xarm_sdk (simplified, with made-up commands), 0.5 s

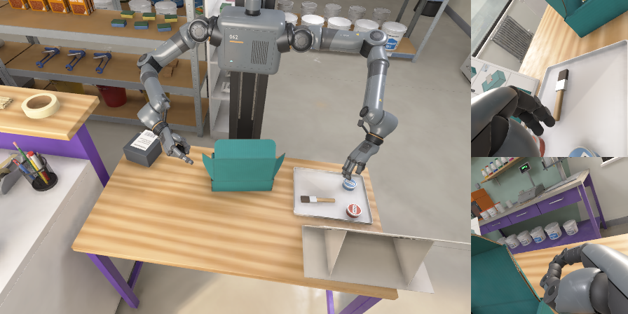R 576 -163 962, -9 88 -47, 100 7 -6, 0, tips 35 77 94, 30 110 121, 6 41 65, -13 38 60. L 522 481 898, 14 12 -98, -70 71 -1, 64, tips 16 -7 123, 27 -87 125, 6 -87 125, -13 -41 66. Base. Camera 1311 75 1752, -68 -6 -73, -13 99 3
right.set_servo_cartesian([576.1, -163.3, 961.8, -173.3, -61.5, 88.1])
right.set_gripper_position(0)
right.move_thumb(35.4, 77.1, 94.3)
right.move_index(29.5, 110.1, 120.7)
right.move_middle(5.6, 40.6, 64.5)
right.move_ring(-13.0, 37.5, 59.6)
left.set_servo_cartesian([522.4, 481.1, 897.7, -179.5, 10.6, -135.5])
left.set_gripper_position(563)
left.move_thumb(16.5, -6.9, 123.4)
left.move_index(27.2, -86.8, 124.6)
left.move_middle(5.6, -87.3, 124.6)
left.move_ring(-13.1, -40.5, 66.4)
base.move(0.0, 0.0, 0.0)

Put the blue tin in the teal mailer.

right.set_servo_cartesian([576.7, -163.3, 961.9, -173.3, -61.5, 88.1])
right.move_thumb(35.5, 77.1, 94.3)
right.move_index(29.3, 109.6, 120.6)
right.move_middle(5.6, 40.6, 64.4)
right.move_ring(-12.8, 37.6, 59.5)
left.set_servo_cartesian([528.1, 490.4, 887.6, -179.6, 10.8, -135.4])
left.set_gripper_position(562)
left.move_thumb(16.5, -6.7, 123.4)
left.move_index(27.1, -86.9, 124.6)
left.move_middle(5.6, -87.4, 124.6)
left.move_ring(-13.4, -40.8, 66.2)
base.move(0.3, 0.0, 0.0)
